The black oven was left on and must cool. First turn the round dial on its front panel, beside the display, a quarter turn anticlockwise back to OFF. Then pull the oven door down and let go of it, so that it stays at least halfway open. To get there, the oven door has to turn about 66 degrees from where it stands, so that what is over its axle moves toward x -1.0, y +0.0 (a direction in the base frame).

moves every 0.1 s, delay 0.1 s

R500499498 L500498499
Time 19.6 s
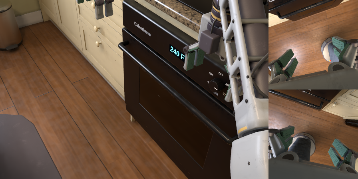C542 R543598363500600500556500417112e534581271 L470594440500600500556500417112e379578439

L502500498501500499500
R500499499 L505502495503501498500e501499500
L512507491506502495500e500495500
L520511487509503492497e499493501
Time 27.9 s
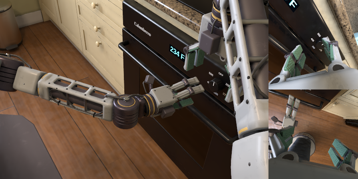C542 R543598363500600500556500417112e534581271 L544648407587511548525406476066e399632412

L464518529486508501500e449508498
L464520532486508502500e452503498
L466521534486507502500e460497501
L470522535486507501497e468490507
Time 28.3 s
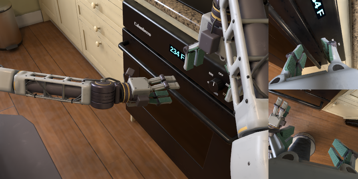C542 R543598363500600500556500417112e534581271 L529656419591523533526404494060e376635413

L477520534486508501507e481478518
L485518531486508502500
L495514526488506502500
L502511520490505502500
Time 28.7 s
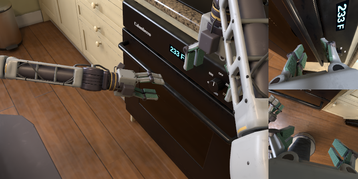C542 R543598363500600500556500417112e534581271 L518666435594531515529405513057e366627419

L509509518492504502494
L517509519496502501500
L522510518499501500492
L520508513
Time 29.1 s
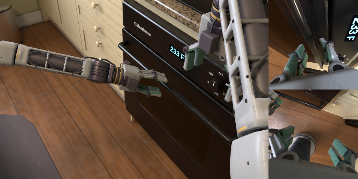C542 R543598363500600500556500417112e534581271 L524672444594533508531407521049e374618426

L514504508
L508502503
L503501501500499501500
hold
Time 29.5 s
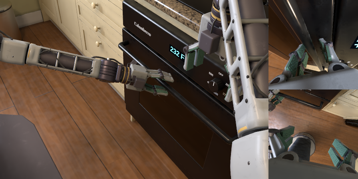C542 R543598363500600500556500417112e534581271 L530674448594533508531407521048e382617427

L500499499500500500503
L500498499501500500503
L499498499501500500460
L499498498500500500460
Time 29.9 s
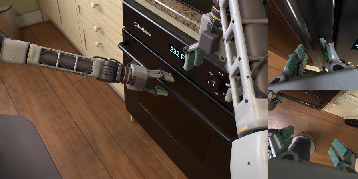C542 R543598363500600500556500417112e534581271 L530674448594533508531407520049e383618427

L499498499500500500460
L500498499500500500474
hold
hold
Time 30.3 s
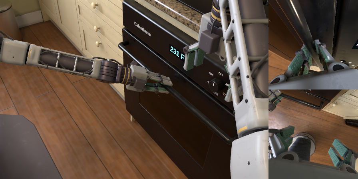C542 R543598363500600500556500417112e534581271 L529675448594534508531407521021e383618427

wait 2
L497496497
L493497494
L486499488
L478501481500501499500
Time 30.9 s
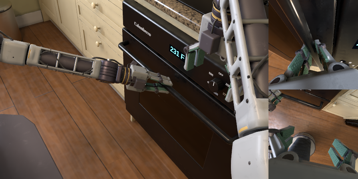C542 R543599363500600500556500417112e534581271 L529675448594534509531407521021e382618426

L468505474500502498500
L463509471
L462511471499503499500
L463513472
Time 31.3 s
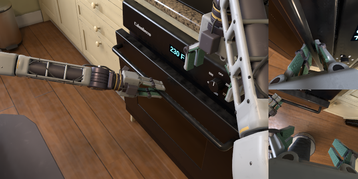C542 R543598363500600500556500417112e534581271 L520677442594531512529406519021e371627420

R501499499 L464515473499503500500
L464517473499504500500
R499498499 L463518473499503500500
L462521472499503500500
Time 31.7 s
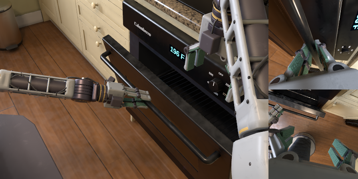C542 R543599363500600500556500417112e534581271 L507682433595529512527405518021e358634411

L461526470500503500500
L461531469
L461535470499502501500
L463538472499502501500
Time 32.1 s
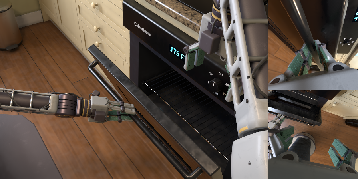C542 R543598363500600500556500417112e534581271 L493691424596526511524404517022e346639398

L464541474499502502500
L466544476499502502500
R500499500 L469547478499502502500
L471550479499501502500
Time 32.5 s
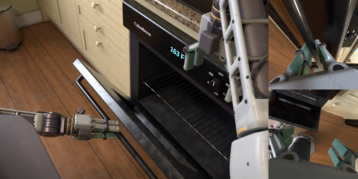C542 R543598363500600500556500417112e534581271 L479705414597523511521403515022e338643385

L473551481499500503500
L476552483499500503500
L480553485499500504500
L483554487499500503500e520515485
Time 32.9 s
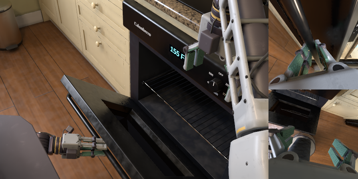C542 R543598363500600500556500417112e534581272 L468722407597520510519403513022e338646375

L486553490500499501500
L489550492
L493541494
L497531496499499503500
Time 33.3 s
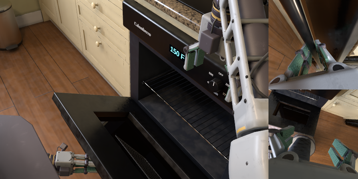C542 R543598363500600500556500417112e534581272 L460742401598518509517402512022e346652369

R499499499 L500521498
L502513499
L503507500500498502500
hold
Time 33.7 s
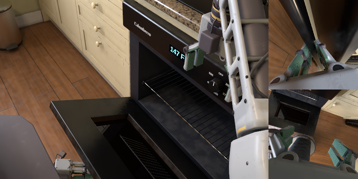C542 R543598363500600500556500417112e534581272 L458750400598519509518402513022e353655369

L504503501
hold
L504502501500498502529
hold
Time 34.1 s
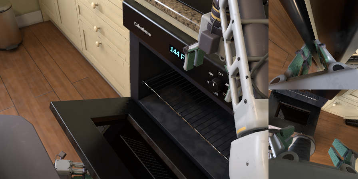C542 R543598363500600500556500417112e534581272 L457751400598519509518402512022e353655369

hold
hold
L499499499500500501500
R499498499
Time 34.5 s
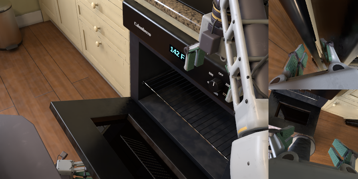C542 R543599363500600500556500417112e534581271 L459751400597520510519403513051e354655368

L496498499
L489497498
L477495497
L464491494
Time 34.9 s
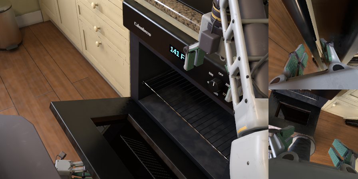C542 R543598363500600500556500417112e534581272 L457751400597521510520403513051e352655368

L455487493
L450484493
L453482495500500499540
L458480496500500499540
